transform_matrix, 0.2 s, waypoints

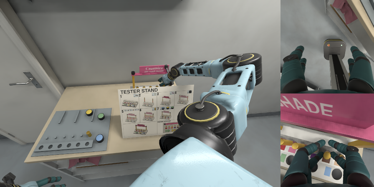R 390 -682 126, 47 -24 -85, -50 -87 -3, 6, tips 19 -12 130, 19 10 129, -19 15 131, -19 -17 131. L 383 149 119, 0 0 -100, 0 -100 0, 112, tips 19 66 131, 19 -66 131, -19 -66 131, -19 66 131. Base. Head -50 45. Camera 105 -65 666, 45 -55 -70, -77 -64 0
right matrix: 0.726 -0.499 0.473 0.390 -0.438 -0.866 -0.241 -0.682 0.530 -0.032 -0.848 0.126; gripper: 0.006; thumb: 0.019 -0.012 0.130; index: 0.019 0.010 0.129; middle: -0.019 0.015 0.131; ring: -0.019 -0.017 0.131
left matrix: 1.000 0.000 -0.002 0.383 0.000 -1.000 0.001 0.149 -0.002 -0.001 -1.000 0.119; gripper: 0.112; thumb: 0.019 0.066 0.131; index: 0.019 -0.066 0.131; middle: -0.019 -0.066 0.131; ring: -0.019 0.066 0.131
base: 0.000 0.000 0.000
head: -0.880 0.778

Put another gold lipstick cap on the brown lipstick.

right matrix: 0.726 -0.499 0.473 0.390 -0.437 -0.866 -0.243 -0.682 0.531 -0.031 -0.847 0.118; middle: -0.019 0.009 0.129; ring: -0.019 -0.010 0.129
left matrix: 1.000 0.000 -0.001 0.383 0.000 -1.000 0.001 0.149 -0.001 -0.001 -1.000 0.119
